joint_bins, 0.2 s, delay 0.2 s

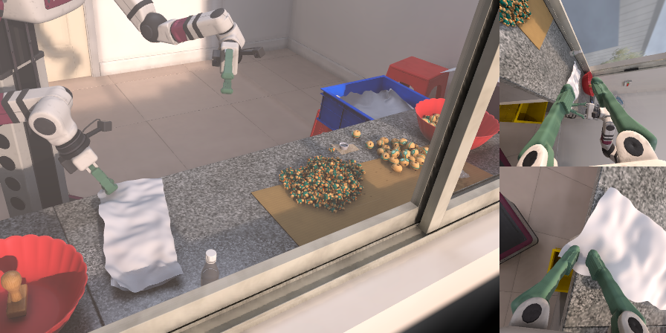R joints -11 31 117 41 -77 -36, 372 -336 768, 41 23 -88, 70 -70 14, 13. L joints 41 -2 73 70 -71 29, 576 -59 949, 22 -95 -21, 5 -20 98, 30. Torso joints 740. Camera 845 -1125 1433, -15 82 -56, 97 23 8

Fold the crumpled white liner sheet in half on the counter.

120 107 130 96 143 112 45 128 128 128 128 128 128 76 128
